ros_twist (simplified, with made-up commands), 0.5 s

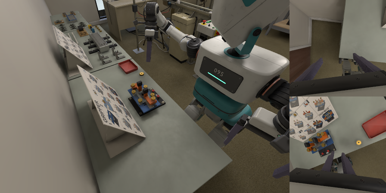R 296 -369 192, 24 20 -95, -57 -77 -30, 30. L 346 293 207, 0 0 -100, 23 -97 0, 128. Base. Camera 684 266 651, -32 -60 -73, -85 52 -5

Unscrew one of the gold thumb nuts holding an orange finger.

right_twist: {linear: {x: 0.041, y: 0.035, z: 0.006}, angular: {x: 0.01, y: -0.05, z: -0.15}}
right_gripper: {position: 0.030}
left_twist: {linear: {x: 0.000, y: 0.000, z: 0.000}, angular: {x: 0.00, y: 0.00, z: 0.00}}
left_gripper: {position: 0.128}
cmd_vel: {linear: {x: 0.000, y: 0.000}, angular: {z: 0.000}}
